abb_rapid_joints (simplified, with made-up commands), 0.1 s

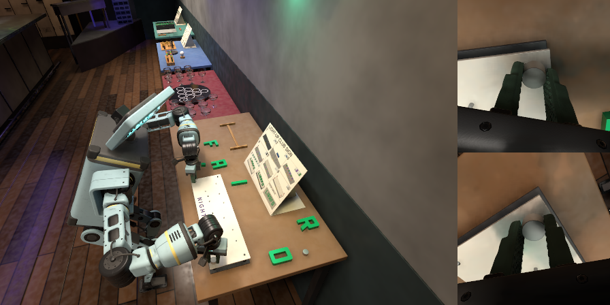R joints 112 91 -75 103 92 -97 -58, 399 -549 73, -1 0 -100, -94 35 1, 23. L joints 127 3 -91 99 97 -89 75, 402 -69 68, 0 1 -100, 35 94 1, 24. Torso joints 362. Base. Camera 337 -1064 1018, 20 76 -62, 96 -27 -2
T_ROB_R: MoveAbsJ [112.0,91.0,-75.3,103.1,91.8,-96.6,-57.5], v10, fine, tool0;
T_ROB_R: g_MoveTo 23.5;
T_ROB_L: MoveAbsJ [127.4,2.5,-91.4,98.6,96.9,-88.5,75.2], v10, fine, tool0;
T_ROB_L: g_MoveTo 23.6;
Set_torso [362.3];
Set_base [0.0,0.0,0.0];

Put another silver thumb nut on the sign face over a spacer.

T_ROB_R: MoveAbsJ [111.4,91.0,-75.7,103.1,91.6,-95.7,-57.5], v40, fine, tool0;
T_ROB_R: g_MoveTo 0.1;
T_ROB_L: MoveAbsJ [126.9,2.5,-91.8,98.6,96.4,-88.2,75.3], v30, fine, tool0;
T_ROB_L: g_MoveTo 0.0;
